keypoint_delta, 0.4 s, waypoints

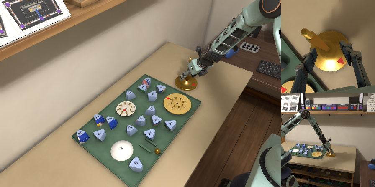R 247 733 844, -18 87 46, 93 0 37, 65. Base. Camera 791, -2 72 70, 100 3 0

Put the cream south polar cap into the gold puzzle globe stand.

R509437463501501501502501498 B500500500
